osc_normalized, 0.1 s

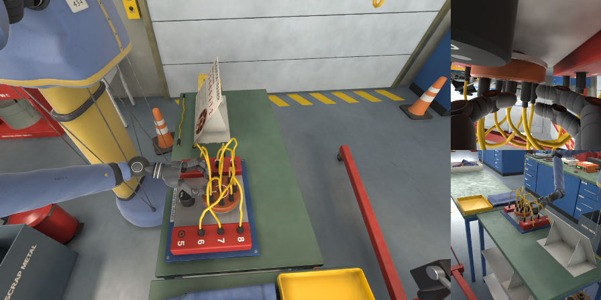R 642 -353 117, 93 16 -32, -18 98 -4, 27, tips 0 -26 159, 15 24 160, -15 24 160. Base. Camera 793 -788 808, -13 65 -75, 98 18 -1

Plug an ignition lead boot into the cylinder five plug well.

[-0.038, -0.011, 0.027, 0.000, 0.000, 0.000, 0.64, 0.000, 0.000, 0.000, 0.000, 0.000, 0.000, 0.000, 0.000, 0.000, 0.000, 0.000, 0.000]
